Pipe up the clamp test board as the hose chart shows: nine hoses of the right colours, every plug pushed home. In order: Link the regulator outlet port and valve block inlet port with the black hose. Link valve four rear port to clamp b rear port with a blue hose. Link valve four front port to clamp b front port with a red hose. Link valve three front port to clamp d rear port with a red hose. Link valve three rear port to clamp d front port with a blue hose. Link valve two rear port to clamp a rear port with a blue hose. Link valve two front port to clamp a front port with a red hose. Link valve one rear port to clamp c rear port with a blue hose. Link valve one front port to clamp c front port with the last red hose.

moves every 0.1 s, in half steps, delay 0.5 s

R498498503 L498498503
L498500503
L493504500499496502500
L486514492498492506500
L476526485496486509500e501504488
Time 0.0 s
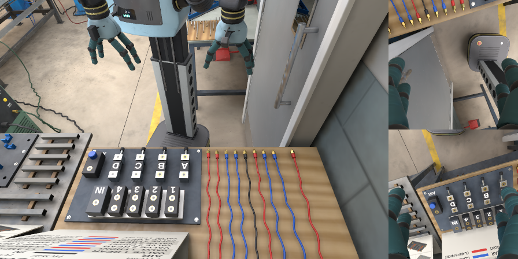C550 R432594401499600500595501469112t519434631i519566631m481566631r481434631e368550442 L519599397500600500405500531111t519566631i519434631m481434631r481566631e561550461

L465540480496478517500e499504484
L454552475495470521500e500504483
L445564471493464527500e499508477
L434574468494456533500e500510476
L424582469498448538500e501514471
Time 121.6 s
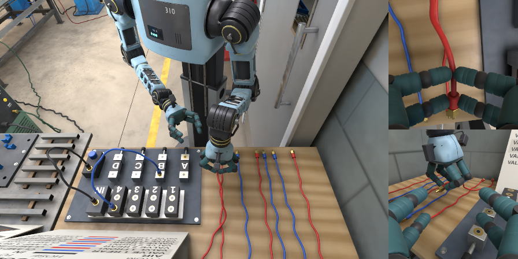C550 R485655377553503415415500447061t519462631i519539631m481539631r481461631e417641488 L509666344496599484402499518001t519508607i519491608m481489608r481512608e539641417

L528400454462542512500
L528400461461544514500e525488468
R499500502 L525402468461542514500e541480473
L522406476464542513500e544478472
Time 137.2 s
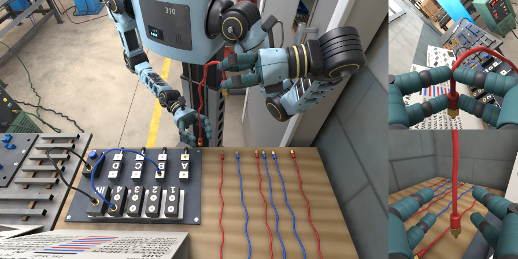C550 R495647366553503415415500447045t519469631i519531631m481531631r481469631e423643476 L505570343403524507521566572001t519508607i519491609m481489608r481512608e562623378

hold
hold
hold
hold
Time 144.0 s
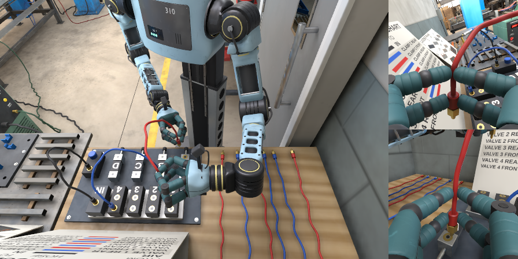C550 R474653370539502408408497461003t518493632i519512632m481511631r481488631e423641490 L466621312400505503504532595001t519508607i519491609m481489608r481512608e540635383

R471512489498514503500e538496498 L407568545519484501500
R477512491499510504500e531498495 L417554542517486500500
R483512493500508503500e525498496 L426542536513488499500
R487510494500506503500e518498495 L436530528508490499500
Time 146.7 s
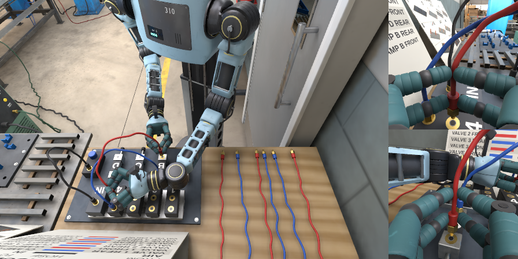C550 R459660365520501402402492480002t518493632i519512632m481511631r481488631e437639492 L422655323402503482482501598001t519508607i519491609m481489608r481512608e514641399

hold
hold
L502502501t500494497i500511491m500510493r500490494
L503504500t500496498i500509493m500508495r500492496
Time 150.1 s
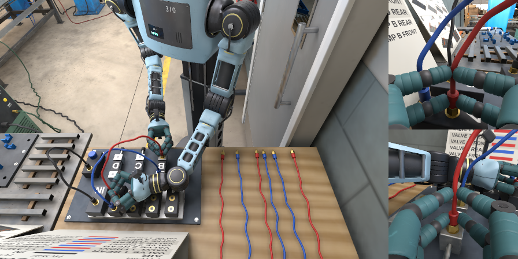C550 R459665366520500402402492480002t518493632i519511631m481511631r481489631e439639490 L422661323402503482482501598000t519507607i519491610m481489608r481510607e512640397

R497500500 L496500499
R499500502 L497500500
R499500502
L497500500
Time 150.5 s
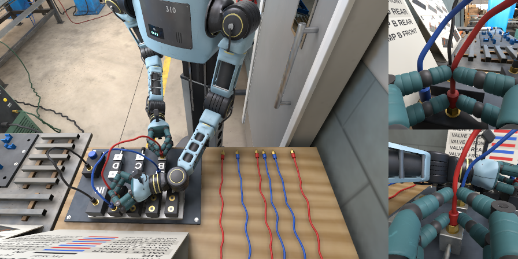C550 R459665366520500402402492480002t518493632i519511631m481511631r481489631e439639490 L423661323402503482482501598000t519507607i519491610m481489608r481510607e512640397

hold
hold
Rt500526483i500464474m500463474r500535476 Lt500490491i500518482m500517485r500484486
Rt500505494i500485491m500485491r500513492 Lt500498497i500508491m500508493r500493494
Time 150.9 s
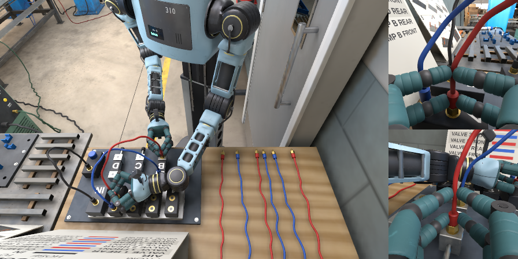C550 R459664366520501402402492480002t518493632i519511631m481511631r481489631e438639491 L423661323402504482482501598000t519507607i519491610m481489608r481510607e512641398

Rt500478500i500516500m500516500r500484501 Lt500508501i500495498m500497499r500504500
Rt500471500i500527500m500527500r500474500 Lt500512502i500490500m500492501r500508502
Rt500468500i500532501m500530500r500471500 Lt500513503i500489500m500491501r500509502
Rt500484499i500521500m500519500r500481500 Lt500507501i500493500r500508502
Ri500508500m500507500r500493500 Lt500502501m500497501r500503501
Rt500501500i500501500m500501500 Lt500499500
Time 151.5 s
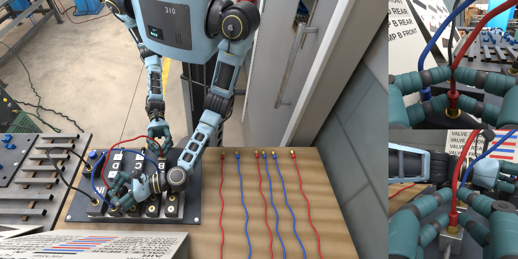C550 R459664365520501402402492480003t518491631i519510630m481512631r481488630e438639491 L422661323402503482482501598001t519508607i519490610m481489608r481511607e512640398

Ri500499500r500501500 Li500501500r500499500
Lm500501500
Ri500499500
hold
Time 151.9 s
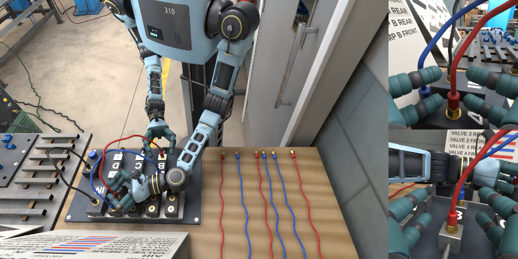C550 R459665365520501402402492480062t518461631i519539631m481539631r481461631e438639491 L422661323402503482482501598023t519520609i519481609m481481609r481520609e512640398

R500494503 L509496501501500498500
R499486504 L527490504501500496500
R500480507 L545486502503498490500
R499476512 L557484499506496485500
R498476516 L565486495509492477500
R498478520 L570490491511488471500
R497482525 L575494487514486466500
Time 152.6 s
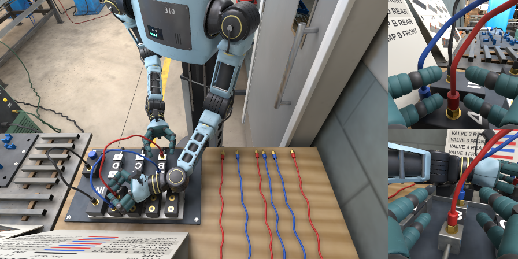C550 R459664365520501402402492480061t518462631i519539631m481539631r481461631e438639491 L422661323402503482482501598021t519519609i519481609m481481609r481520609e512640398

R498484528498498499500 L576496485517482463500
R497488532 L579500485519478459500
R499488533500498500500 L580502483520474458500e534498507
R499490536500498500500 L584504486520472458500
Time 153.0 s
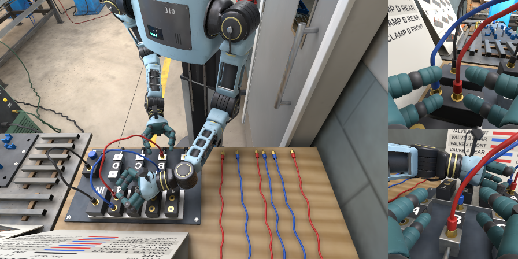C550 R458661367520502402402492480061t518462631i519539631m481539631r481461631e437639494 L431659322403512480480499598021t519519609i519481609m481481609r481520609e520642400

R499494536500496500500 L585506487523468457500
R500496539500496500500 L589508489524464458500
R501498537501494498500 L591510493526460460500
R502500538501494498500 L594510498525456461500
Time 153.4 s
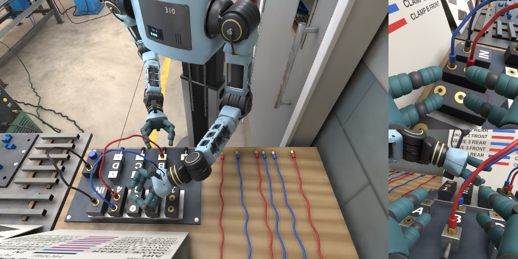C550 R458658371520501402402493479061t518462631i519539631m481539631r481461631e435637498 L444659320410535473470496595021t519519609i519481609m481481609r481520609e531642401

R506500536500492497500 L596512506525454464500
R509502536500492497500 L594512515526452467500
R510504534501490498500 L595512525528450468500
R514506529501490498500 L593512539528450471500
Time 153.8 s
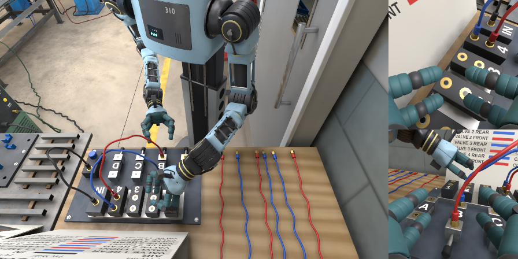C550 R458657377522502403403493478061t518462631i519539631m481539631r481461631e432635503 L459661317428559465452493588021t519519609i519481609m481481609r481520609e535642403

R516506526501488498500 L591510552528448474500
R521508522502488497500 L590510566529450479500
R525506517502486497500 L587508581531450480500
R529506511502486497500 L582510595532454483500
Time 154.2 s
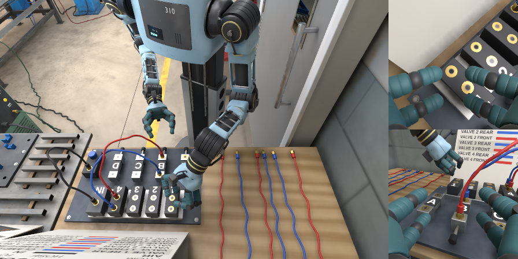C550 R459657383526502403404494474061t518462631i519539631m481539631r481461631e429633508 L474663317449576459432494573021t519519609i519481609m481481609r481520609e536642405

R532504503502484497500 L574510606533458484500
R534500497502484497500 L566514615536464487500e505490565
R533496491502486497500 L559518620540470489500e507486566
R531490488502488497500 L548526615539476490500e507484563
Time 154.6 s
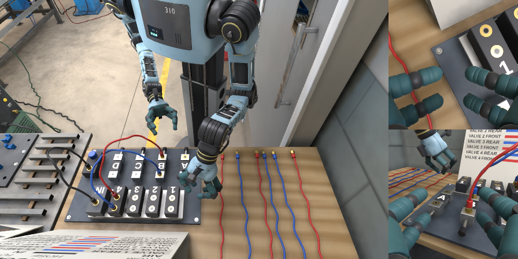C550 R462658388532503405406495467061t518462631i519539631m481539631r481461631e425632510 L493665325477589462411497546021t519519609i519481609m481481609r481520609e536642411

R528484488 L539538604536484494500
R522478489501496498500 L526546582532490496500
R515474493 L515552555524496497500
R510478497498500499500 L507546532516498499500
